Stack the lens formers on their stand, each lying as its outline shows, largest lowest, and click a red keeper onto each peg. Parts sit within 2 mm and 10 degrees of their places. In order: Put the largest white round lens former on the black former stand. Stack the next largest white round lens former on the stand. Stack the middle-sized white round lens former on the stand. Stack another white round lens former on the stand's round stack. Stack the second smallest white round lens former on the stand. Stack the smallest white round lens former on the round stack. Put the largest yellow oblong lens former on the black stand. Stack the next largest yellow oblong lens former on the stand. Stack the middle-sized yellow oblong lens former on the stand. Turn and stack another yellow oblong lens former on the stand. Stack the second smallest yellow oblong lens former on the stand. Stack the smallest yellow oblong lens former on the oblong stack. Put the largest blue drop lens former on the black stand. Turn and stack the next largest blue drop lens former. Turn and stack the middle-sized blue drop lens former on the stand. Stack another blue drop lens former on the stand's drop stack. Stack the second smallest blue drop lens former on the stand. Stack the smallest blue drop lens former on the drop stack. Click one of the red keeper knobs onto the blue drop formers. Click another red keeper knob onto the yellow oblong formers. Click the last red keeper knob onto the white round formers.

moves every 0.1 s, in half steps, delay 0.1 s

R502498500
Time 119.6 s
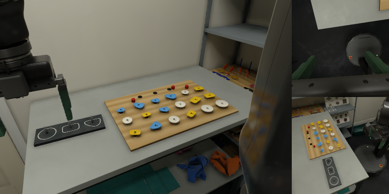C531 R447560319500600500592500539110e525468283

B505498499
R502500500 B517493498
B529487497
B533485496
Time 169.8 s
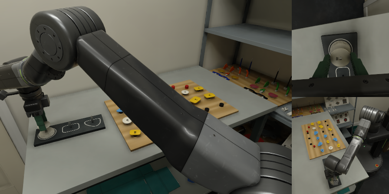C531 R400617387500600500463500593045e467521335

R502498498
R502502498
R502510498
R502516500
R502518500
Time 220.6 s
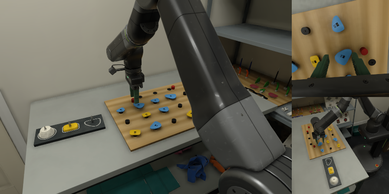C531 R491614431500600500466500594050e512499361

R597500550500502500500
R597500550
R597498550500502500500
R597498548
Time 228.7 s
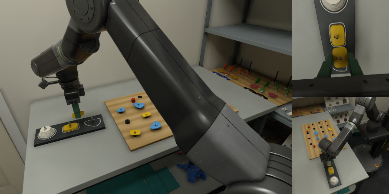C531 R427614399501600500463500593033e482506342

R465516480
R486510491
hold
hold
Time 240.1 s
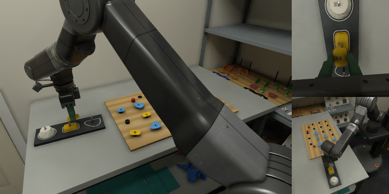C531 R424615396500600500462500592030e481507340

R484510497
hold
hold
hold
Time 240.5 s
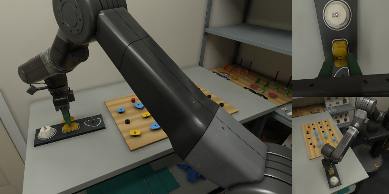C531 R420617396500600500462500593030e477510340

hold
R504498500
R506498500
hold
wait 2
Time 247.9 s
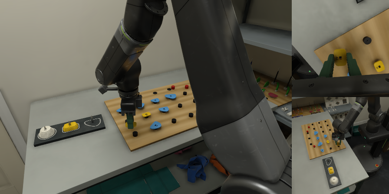C531 R484615385500600500497500600027e510483335

hold
hold
R482494501500498500500
R458490506500494500500
R433492508500490500500
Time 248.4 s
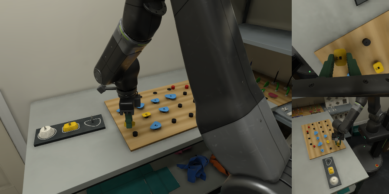C531 R482614386500600500497500600027e509483335

R413494511500486500500
R403494515500482500500
R399498514500480502500
R397500514500478502500
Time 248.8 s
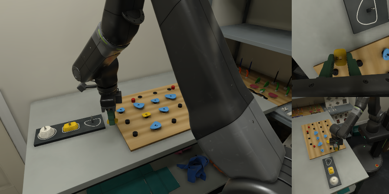C531 R461613389501600500484500599027e498490336

R397498514500478502500
R399498516502480502500
R401500514502482502500
R407504515500484502500
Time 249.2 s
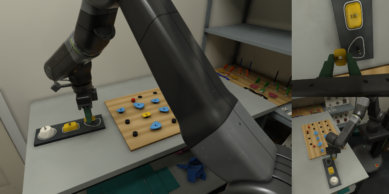C531 R441613392500600500471500596027e489497337

R417508513500488500500
R439512509500494500500
R464514504
R486508501
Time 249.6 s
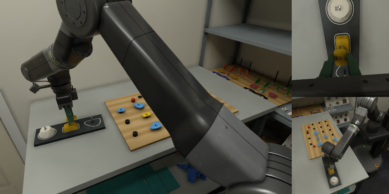C531 R422616395501600500462500592027e478510340

R498502500
hold
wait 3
R504498500
hold
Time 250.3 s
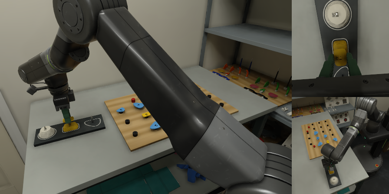C531 R420617396500600500462500593027e477510340

hold
hold
R502504498
R502512498
R502516498
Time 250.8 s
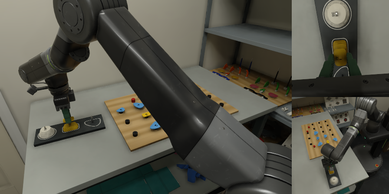C531 R421618396500600500462500593027e477511340

R502516500
R502516500
R502514500
R504510498
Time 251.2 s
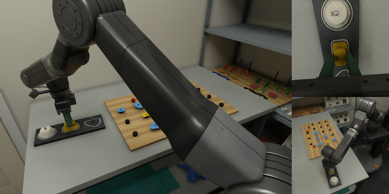C531 R420621396500600500462500593027e476512341

R504506498500502502515
R502502500500502502512
R502500500500500500500
hold
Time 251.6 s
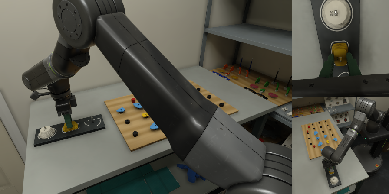C531 R420623396499600500463500593027e476513341

hold
hold
hold
hold
R506478498
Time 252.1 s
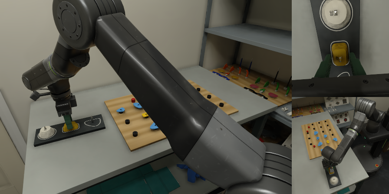C531 R421623396500600500463500593039e476513341

R514458501
R540454508500498500500
R569462516500498500503
R591476519500498500500
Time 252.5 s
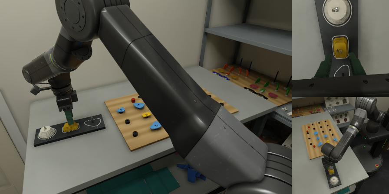C531 R426616397500600500462500592039e482505341

R599492522500496500500
R601500522
R603502522500496498500
R603500522
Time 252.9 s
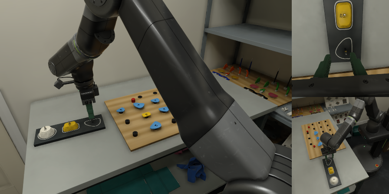C531 R448614402499600500460500592042e493498343

R603500524500496500500
R603500524500496500500
R601500522500496500500
R601502522
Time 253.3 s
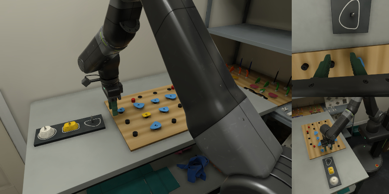C531 R468614406499600500457500590042e502494346

R601504522502496498500
R595510521
R583512519
R563512514
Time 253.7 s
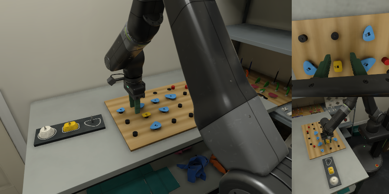C531 R492616412500600500455500589042e514491351

R542508508
R520504503
hold
hold
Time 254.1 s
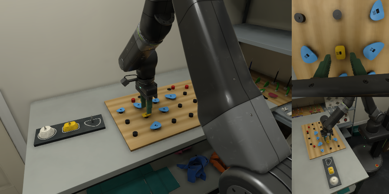C531 R499618413500600500455500589042e516491353

hold
hold
hold
R500500498
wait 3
R500510498500498500500
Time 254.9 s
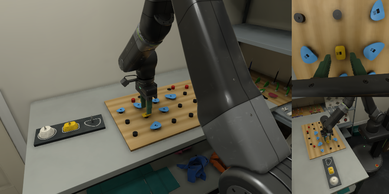C531 R499618413500600500455500589042e516491353

R500524498
R500526498498498500500
R500520498
R502512500
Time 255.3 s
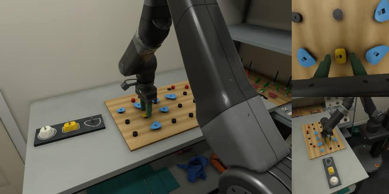C531 R499623413500600499454501589042e514494356

R502508498
hold
R500500498
R500498500500500500478
hold
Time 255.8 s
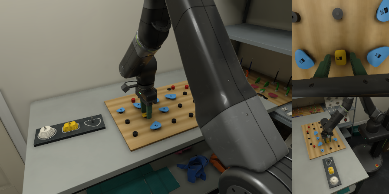C531 R499625413500600500454501589042e514495356

hold
hold
hold
hold
hold
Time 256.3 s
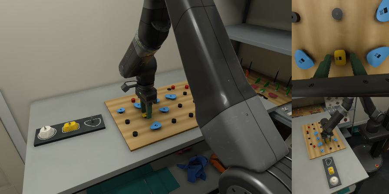C531 R499625413500600499454501589030e514495356

hold
hold
R502488498
R500476498
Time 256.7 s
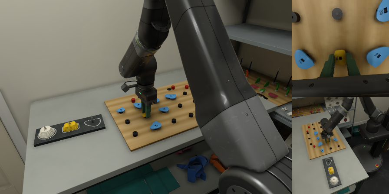C531 R499624413500600499454501589025e514494356

R496462498
R490454495
R482464493
R478482493
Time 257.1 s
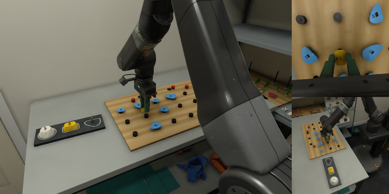C531 R497616413500600500454500589025e515491352

R484494495
hold
hold
hold
hold
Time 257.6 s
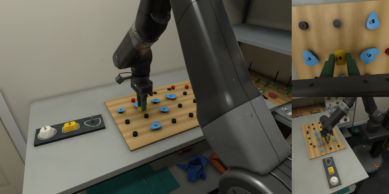C531 R495615412500600499454501589025e514490351

R480494495
R459490490
R433490482502502500500
R415492477
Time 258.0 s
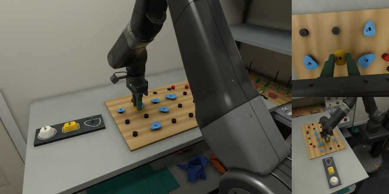C531 R486614410500600500454500589025e510490349

R403494475500504502500
R399498476500504502500
R399500476500504500500
R399498474500506500500
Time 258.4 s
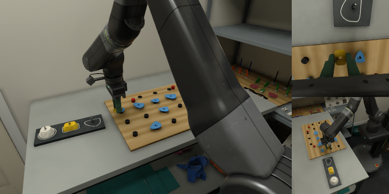C531 R464613406501600500457500590025e500494345

R399498474500506502500
R399498474500504502500
R399498474500504502500
R401500476500504502500
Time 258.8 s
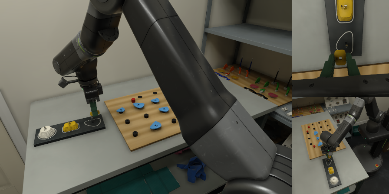C531 R443613401500600500460500592025e491499343

R407504477
R417508479500502500500
R441512485
R467516490
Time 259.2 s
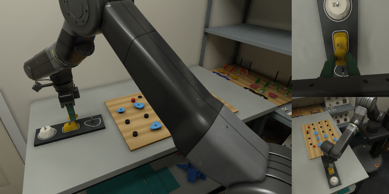C531 R422615396501600500462500593025e478509340

R486508495
R498502498
hold
hold
hold
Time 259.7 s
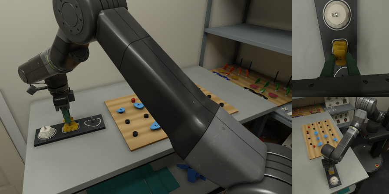C531 R420617396500600500462500592025e477510340

hold
hold
R504496500
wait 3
R502508498
R502516498
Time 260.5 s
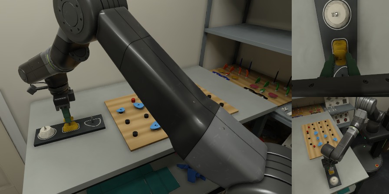C531 R420617396500600500462500592025e477511340

R502520498
R502516500
R502512500
R502508498500500502515
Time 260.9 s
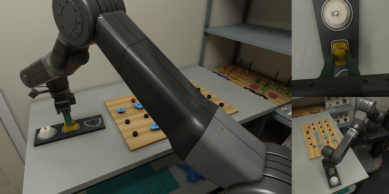C531 R420621396500600500462500592025e476512341

R504504498500500502512
hold
hold
hold
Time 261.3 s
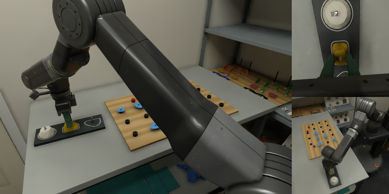C531 R420622396499600500462500592033e476512341

hold
hold
hold
R506478502
R518458507500502500500
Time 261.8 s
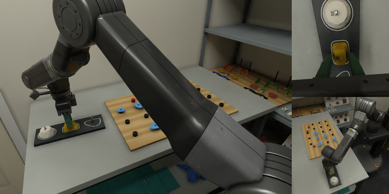C531 R421620396500600500462500592037e477512341

R547456521
R574468536500504500524
R592482545
R597494548500504500500
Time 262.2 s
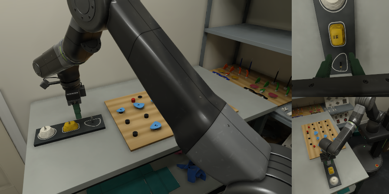C531 R435614403499600500464500593038e486504344

R599498550500506500500
R599500550500506498500
R599500550500506498500
R599500548500506500500
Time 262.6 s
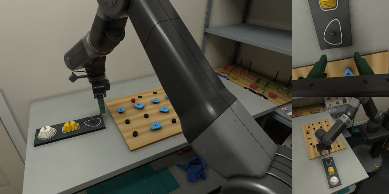C531 R454614413500600500468500595061e493501348

R599498550502506500500
R599500550502508500500
R599500550500508498500
R601500548500506498500
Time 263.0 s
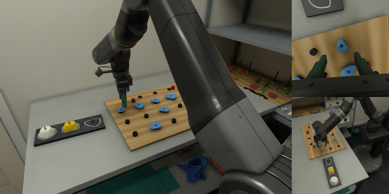C531 R479614425500600500474500596061e507499357

R599500548500506500500
R597500548500506500500
R597500550500506500500
R599500550500506498500
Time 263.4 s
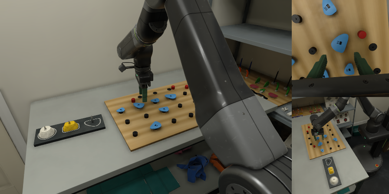C531 R498614435499600500477500597061e515499362

R599502550502506498500
R597504548502504500500
R592508545500504500500
R584512541
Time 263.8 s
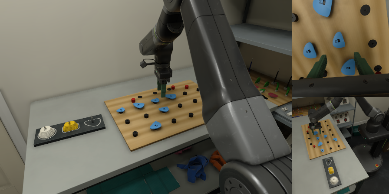C531 R522616447500600500482500598061e528503371

R562512532
R541510518
R520504507
hold
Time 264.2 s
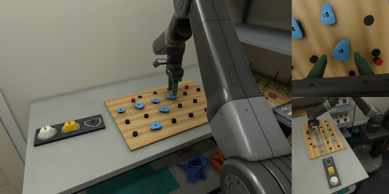C531 R533618452500600500482500598061e533507375

hold
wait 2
R498498498
R496498498
hold
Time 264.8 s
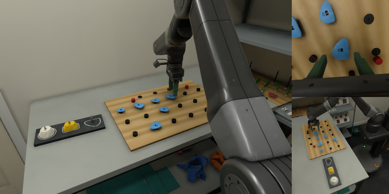C531 R532618452500600500482500598061e533506375

hold
hold
R500512498
R500524498500502500500
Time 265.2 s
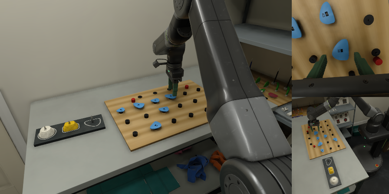C531 R532618452500600500482500598061e533507375

R500524498
R498518498502500500500
R498512498
R500508498
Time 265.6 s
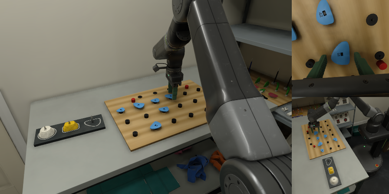C531 R532624452500600500483500598061e532509377

R500504498
hold
hold
R500498498500500500478
hold
